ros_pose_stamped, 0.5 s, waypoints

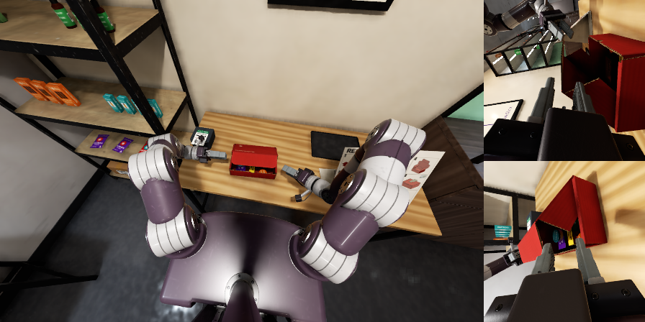R 407 -162 151, 63 63 -46, 3 -61 -80, 35. L 444 153 164, 1 -100 0, 37 1 -93, 30. Base. Camera 11 9 828, 53 7 -85, 12 -99 0
right_pose: {position: {x: 0.4069, y: -0.1617, z: 0.1509}, orientation: {x: -0.842, y: 0.136, z: -0.305, w: 0.423}}
right_gripper: {position: 0.0347}
left_pose: {position: {x: 0.4435, y: 0.1529, z: 0.1639}, orientation: {x: 0.130, y: 0.696, z: -0.693, w: 0.137}}
left_gripper: {position: 0.0302}
base: {forward: 0.0000, left: 0.0000, turn_left: 0.000}

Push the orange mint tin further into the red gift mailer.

right_pose: {position: {x: 0.3570, y: -0.1173, z: 0.1328}, orientation: {x: -0.935, y: 0.012, z: -0.329, w: 0.129}}
right_gripper: {position: 0.0585}
left_pose: {position: {x: 0.4317, y: 0.1440, z: 0.1623}, orientation: {x: 0.081, y: 0.703, z: -0.701, w: 0.089}}
base: {forward: -0.0001, left: 0.0005, turn_left: -0.001}
